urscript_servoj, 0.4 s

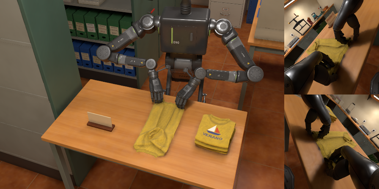R joints 48 54 -93 140 4 -70 72, 289 -114 17, 7 3 -100, 91 42 7, 28, tips 15 25 125, 21 69 125, 4 68 125, -13 69 122, -28 71 109. L joints 43 41 -81 131 16 -65 50, 313 30 17, 7 -6 -100, -75 66 -9, 28, tips 15 -25 125, 21 -68 125, 4 -69 125, -13 -69 122, -28 -71 109. Torso joints 306. Base. Camera 1717 157 1260, -75 -20 -64, -22 98 -5
servoj([0.8364, 0.9448, -1.6312, 2.4483, 0.0784, -1.2234, 1.2653]) # right
rq_move(180) # right
set_thumb([0.015, 0.025, 0.125]) # right
set_index([0.021, 0.069, 0.125]) # right
set_middle([0.004, 0.068, 0.125]) # right
set_ring([-0.013, 0.069, 0.122]) # right
set_little([-0.028, 0.071, 0.109]) # right
servoj([0.7421, 0.7093, -1.4146, 2.2837, 0.2708, -1.1382, 0.8675]) # left
rq_move(180) # left
set_thumb([0.015, -0.025, 0.125]) # left
set_index([0.021, -0.068, 0.125]) # left
set_middle([0.004, -0.069, 0.125]) # left
set_ring([-0.013, -0.069, 0.122]) # left
set_little([-0.028, -0.071, 0.109]) # left
set_torso([0.306])
set_base([0.000, 0.000, 0.0000])

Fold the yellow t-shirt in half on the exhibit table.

servoj([0.8429, 0.9352, -1.6271, 2.4361, 0.0929, -1.2217, 1.2608]) # right
rq_move(218) # right
set_thumb([0.015, 0.034, 0.125]) # right
set_index([0.021, 0.062, 0.125]) # right
set_middle([0.004, 0.061, 0.125]) # right
set_ring([-0.013, 0.060, 0.122]) # right
set_little([-0.028, 0.062, 0.109]) # right
servoj([0.7453, 0.7023, -1.4131, 2.2707, 0.2752, -1.1336, 0.8641]) # left
rq_move(217) # left
set_thumb([0.015, -0.033, 0.125]) # left
set_index([0.021, -0.061, 0.125]) # left
set_middle([0.004, -0.061, 0.125]) # left
set_ring([-0.013, -0.059, 0.122]) # left
set_little([-0.028, -0.062, 0.109]) # left
